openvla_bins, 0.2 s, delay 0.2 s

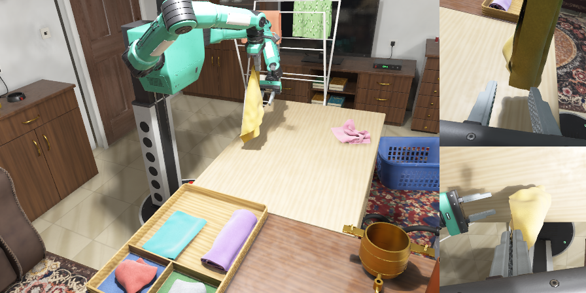R 166 -341 1494, 14 74 65, -36 65 -66, 2. L 221 -216 1690, -31 84 -45, -92 -14 36, 39. Base. Camera 1668, -7 -86 -51

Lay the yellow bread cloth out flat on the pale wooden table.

128 128 128 128 128 128 0 124 138 118 125 128 129 78 128 128 128
